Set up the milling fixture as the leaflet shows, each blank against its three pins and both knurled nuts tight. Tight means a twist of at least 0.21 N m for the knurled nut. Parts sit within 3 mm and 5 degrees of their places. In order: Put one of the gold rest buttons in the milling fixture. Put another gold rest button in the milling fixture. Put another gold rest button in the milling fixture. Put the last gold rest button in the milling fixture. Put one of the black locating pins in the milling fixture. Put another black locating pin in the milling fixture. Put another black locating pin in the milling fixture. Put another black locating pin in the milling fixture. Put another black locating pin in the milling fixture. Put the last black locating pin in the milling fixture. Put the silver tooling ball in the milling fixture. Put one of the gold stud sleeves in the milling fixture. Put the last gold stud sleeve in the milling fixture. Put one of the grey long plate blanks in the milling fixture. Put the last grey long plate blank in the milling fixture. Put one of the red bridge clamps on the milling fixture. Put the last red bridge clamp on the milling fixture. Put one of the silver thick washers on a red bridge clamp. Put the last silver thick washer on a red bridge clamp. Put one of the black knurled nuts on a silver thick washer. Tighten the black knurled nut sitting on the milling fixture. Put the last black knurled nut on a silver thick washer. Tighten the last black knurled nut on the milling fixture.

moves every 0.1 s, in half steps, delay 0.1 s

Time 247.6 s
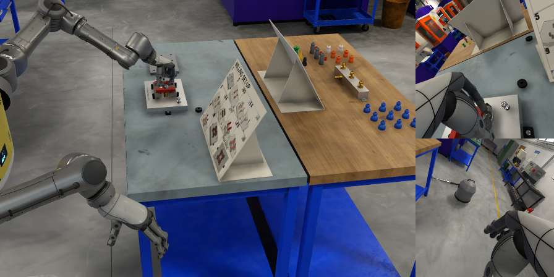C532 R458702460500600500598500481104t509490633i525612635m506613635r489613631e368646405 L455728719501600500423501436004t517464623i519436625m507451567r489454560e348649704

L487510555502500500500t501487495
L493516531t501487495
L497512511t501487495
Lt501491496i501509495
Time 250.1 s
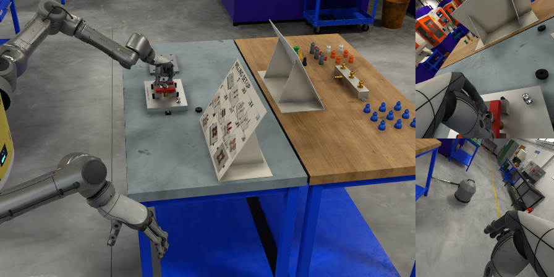C532 R458702460500600500598500481104t509490633i525612635m506613635r489613631e368646405 L453734729501600501423501436004t517464623i518436625m507452568r489454561e349652704

L498506499t499494498
L498512499t499494498
L498510499t499494498
L498508499t499494498
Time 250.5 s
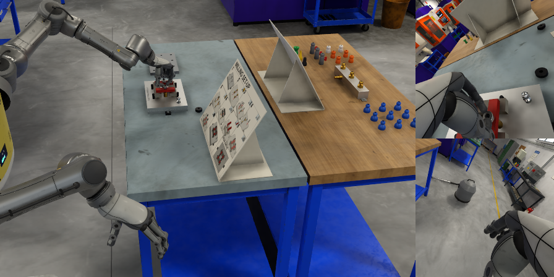C532 R458702460500600500598500481104t509490633i525612635m506613635r489613631e368646405 L453736729501600501423501436004t517464623i518436625m507452568r489454561e349652704

Lt499494498
Lt499494498
Lt499494498
Lt499494498
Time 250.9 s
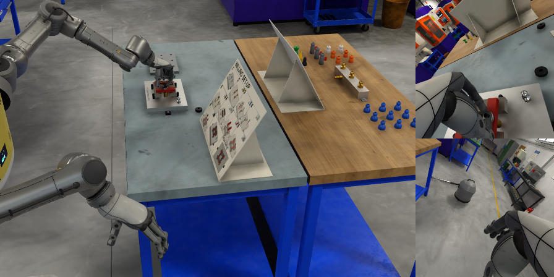C532 R458702460500600500598500481104t509490633i525612635m506613635r489613631e368646405 L453736729501600501423501436004t517464623i518436625m507452568r489454561e349653704

Lt499496498i501505497
L498500499t500498499i500502499
Lt500501500i500499500
hold
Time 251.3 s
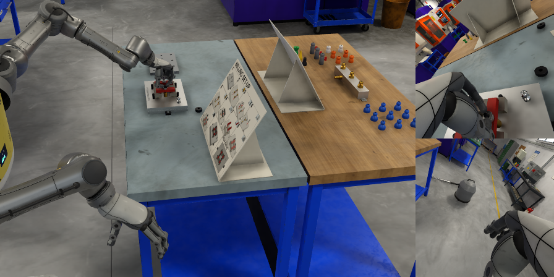C532 R458702460500600500598500481104t509490633i525612635m506613635r489613631e368646405 L453736729501600501423501436004t517464622i518435624m507452568r489454561e349653704

L498496499t500502500i500499500
L498476500i500498500
L498450500t499503500i499496500m500500501e497478497
L498422499t499506500i499493500m500501506r500502505e490464494
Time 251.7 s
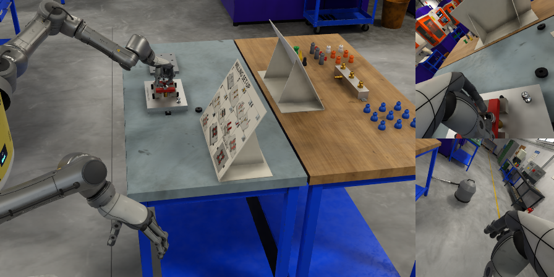C532 R458702460500600500598500481104t509490633i525612635m506613635r489613631e368647405 L453732729501600501423501436008t517466622i518433624m507452569r489454561e348651704

L498410499t499507500i499493500m500502508r500503507e486468495
L498436499i499495499m500501508r500502507
Li500498499m500500505r500501505
Lm500499503r500500503
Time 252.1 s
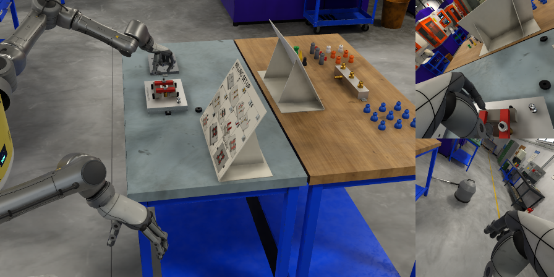C532 R458702460500600500598500481104t509490633i525612635m506613635r489613631e368647405 L453720729501600501423501436017t516473622i517426624m507453578r489457569e346646704

L500500500m500500502r500500502
hold
Lr500500501 B500504498
B500511493
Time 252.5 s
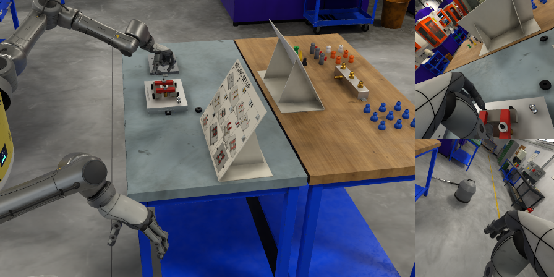C532 R458702460500600500598500481104t509490633i525612635m506613635r489613631e368647406 L453720729501600501423501437017t516473622i517426623m507453580r489457571e346646704

B500520488
B500529484
B501537479
B501544474
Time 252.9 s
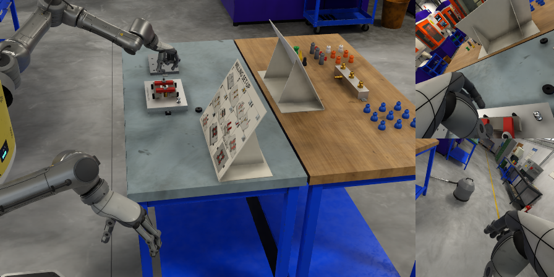C532 R452702464500600500597500477104t509490633i525612635m506613635r489613631e360647414 L459720733501600501420501440017t516473622i517426623m507453580r489457571e351646714

B501550471
B501557467
B502562464
B502566462
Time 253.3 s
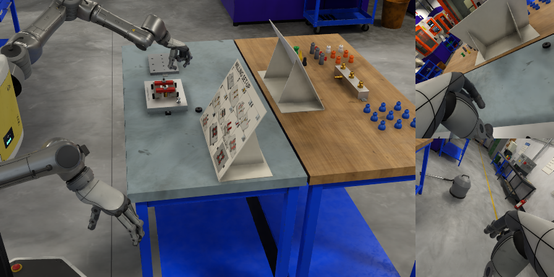C532 R440702475500600500595500468104t509490633i525612635m506613635r489613631e344647434 L473719742501600501415501448017t516473622i517426623m507453580r489457571e364646733

B502570460
B502572458
B503573457
B503573457
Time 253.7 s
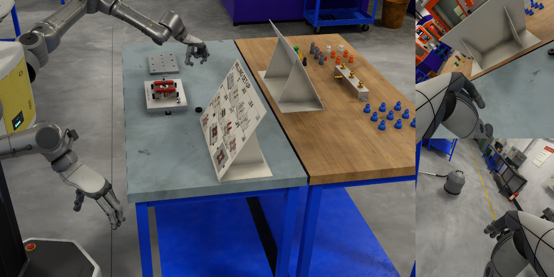C532 R427702491500600500590500457104t509490633i525612635m506613635r489613631e327647461 L492720752501600500409501459017t516473622i517426623m507453580r489457571e383646755

B502573458
B502571459
B502569461
B502565463
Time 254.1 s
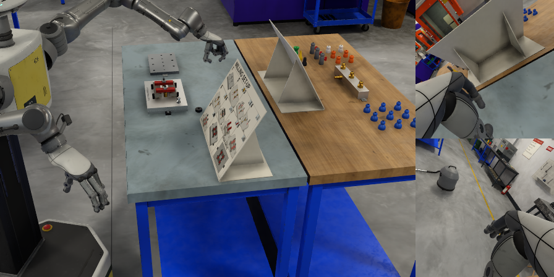C532 R417702508500600500584500446104t509490633i525612635m506613635r489613631e313647491 L512720759501600500405501470017t516473622i517426623m507453580r489457571e404646776

B502560465
B502554468
B501548472
B500541476
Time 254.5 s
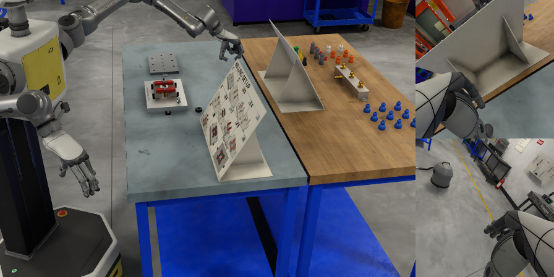C532 R410702522500600500579500438104t509490633i525612635m506613635r489613631e305647514 L529720763501600500402501479017t516473622i517426623m507453580r489457571e422646790

B500533481
B500525485
B500517490
B500509495
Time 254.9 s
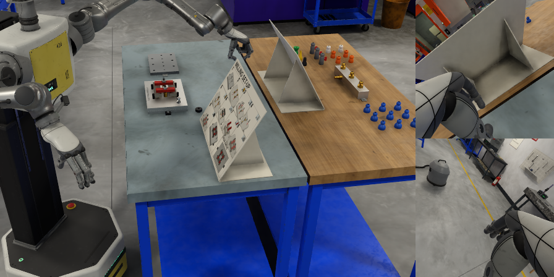C532 R406702529500600500576500435104t509490633i525612635m506613635r489613631e301646526 L537720764501600500401501484017t516473622i517426623m507453580r489457571e431646796

hold
hold
hold
hold
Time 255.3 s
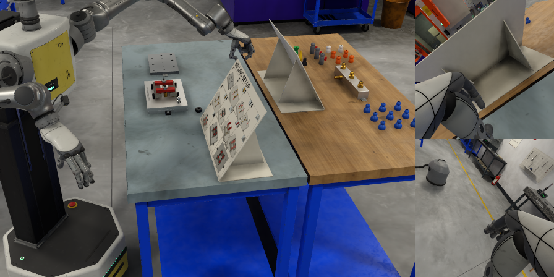C532 R406702529500600500576500435104t509490633i525612635m506613635r489613631e301647527 L537720764501600500401501484017t516473622i517426623m507453580r489457571e432646796

hold
hold
Le504514501
Le503526505
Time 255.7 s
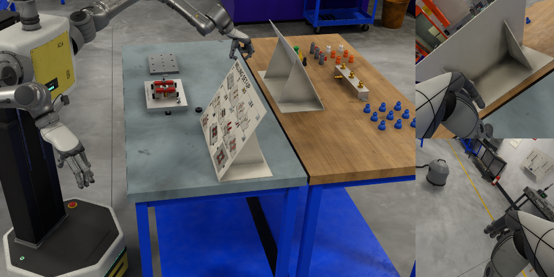C532 R406702529500600500576500435104t509490633i525612635m506613635r489613631e301647527 L537720764501600500401501484017t516473622i517426623m507453580r489457571e432647797

Le500530508
Le500532508
Le503532505
Le501532506
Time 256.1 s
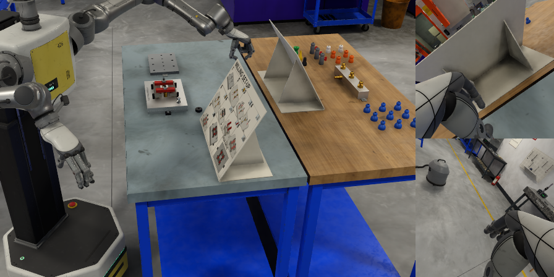C532 R406702529500600500576500435104t509490633i525612635m506613635r489613631e301647527 L537720764501600500401501484017t516473622i517426623m507453580r489457571e431653799

Le501534506
Le503530503
hold
hold
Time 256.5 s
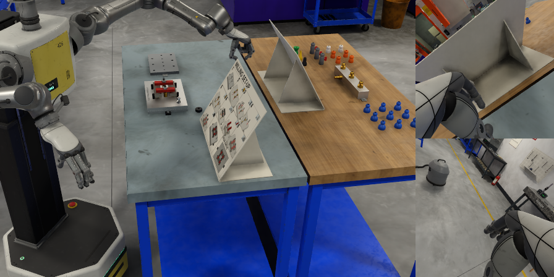C532 R406702529500600500576500435104t509490633i525612635m506613635r489613631e301647527 L537720764501600500401501484017t516473622i517426623m507453580r489457571e431658800

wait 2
Lt500501501i500497503m500500502
Lt498508508i501487510m499498517
Lt495522512i502474512m498482540
Lt494530509i504472508m499448550
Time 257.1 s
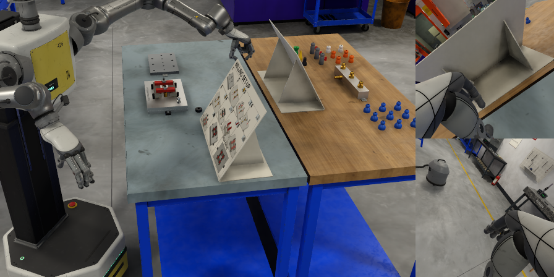C532 R406702529500600500576500435104t509490633i525612635m506613635r489613631e301647527 L537720764501600500401501484027t514478628i518416631m506453591r489457571e431658800

Lt495526503i506480502m501445536
Li506492500m502456514
Lt499507498i504494499m501478501
hold
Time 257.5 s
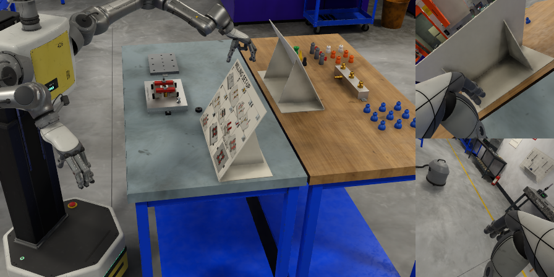C532 R406702529500600500576500435104t509490633i525612635m506613635r489613631e301647527 L537720764501600500401501484098t509507634i524391636m507394636r489457571e431658800

L498498499t500499500i501498499m500500499
L483504473500504500500t501495501i500502500m500506500
L465512434500512500500t501492501i500505500m500510500
L460518403500524500500t502490500i500506499m500511500
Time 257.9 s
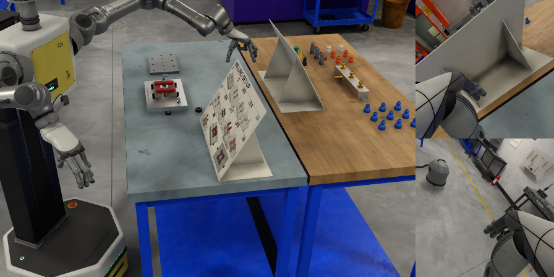C532 R406702529500600500576500435104t509490633i525612635m506613635r489613631e301647527 L535721760501600500401501486096t509506634i525394637m507393635r489457571e431659800

L468520384500538498500t502490500i501504498m500511500
L488522375500550498500t502490500m500511500
L506524375500556500500t502490500i500503499m500510500
L530524377498558500500t502490500i500507500m500511500
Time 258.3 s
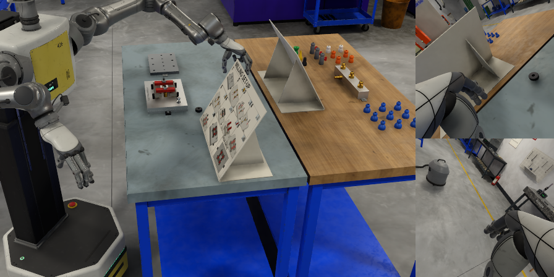C532 R406702529500600500576500435104t509490633i525612635m506613635r489613631e301647527 L530725736502600500401502515073t511493634i526400635m507407635r489457571e437664795

L548524383498558499500t502490500i500510500m500511500
L563528394498556499500t502490500i500511500m500505500
L574532406498550499500t500497500i500510500m500504500e574534399
L571536427497536497500t500498500i500510500e561534405
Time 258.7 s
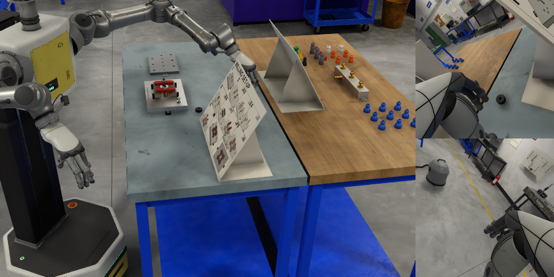C532 R406702529500600500576500435104t509490633i525612635m506613635r489613631e301647527 L541732712501600499416502554049t513481634i526412635m507418635r489457571e452672778

L559542448499522496500t500498500i500505500e547538414
L539544474499510496500t500501500i500501500e529536441
L517542492t500494499i500502499m500503499r500500499
L503528503500500498500t500499500i500502500m500501500r500500501
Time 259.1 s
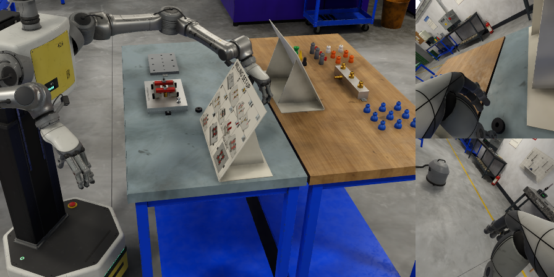C532 R406702529500600500576500435104t509490633i525612635m506613635r489613631e301646527 L552741702502600498424503565045t514480634i526418635m507420635r489457571e458678766

L499510504t500496500i500502500m500502500r500500499
Lt500502501i500500501m500498501r500500501
Lt500501500m500499500
hold
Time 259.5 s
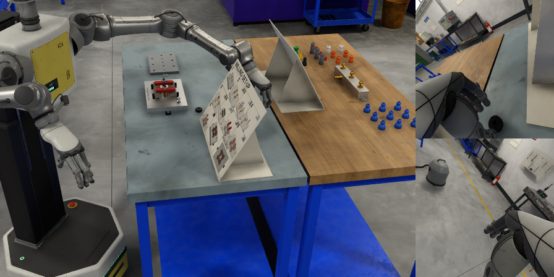C532 R406702529500600500576500435104t509490633i525612635m506613635r489613631e301646527 L552744703503600498424503565041t514478634i526420636m507421635r489457571e458679766

L498506500
L498516500
L496524501
L498526500
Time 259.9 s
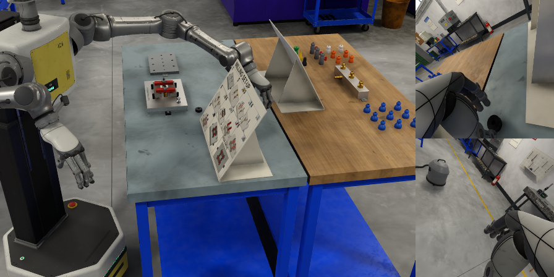C532 R406702529500600500576500435104t509490633i525612635m506613635r489613631e301646527 L552746702502600498424503565042t514478634i526420636m507421635r489457572e458681766

L498524500
L498518500
L497510503
hold
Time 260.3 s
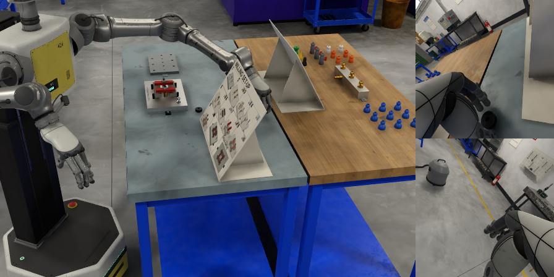C532 R406702529500600500576500435104t509490633i525612635m506613635r489613631e301646527 L552751702502600498424503565042t514478634i526420636m507421635r489457572e458683765

L498498500
hold
Li500502499
Lt501496500i500506499m500504500
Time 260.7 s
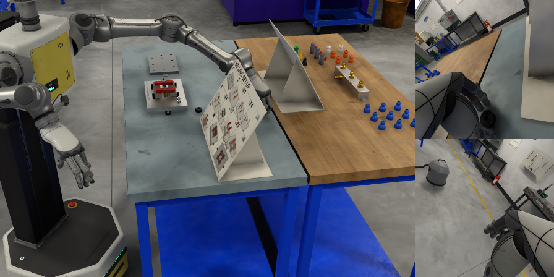C532 R406702529500600500576500435104t509490633i525612635m506613635r489613631e301646527 L552751702503600498424503565041t514478634i526420636m507421635r489457572e458683765

L496496501
Lt501496500i500504500m500504500
Lt500497500i500504500m500504500
Lt500497500m500504500
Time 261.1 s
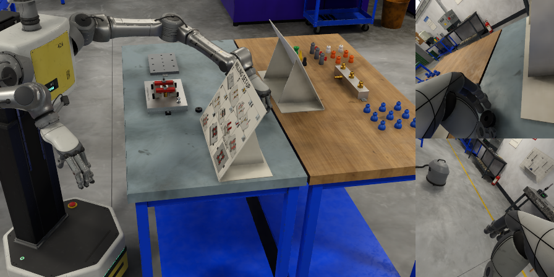C532 R406702529500600500576500435104t509490633i525612635m506613635r489613631e301646527 L552751702503600498424504565031t515474634i526427635m506425635r489457572e458683765

Lt500497500i500504500m500504500
Lt501496500i500504500m500504500
Lm500504500
Lt500499500i500504500m500504500
Li499500500m501500500r500500499
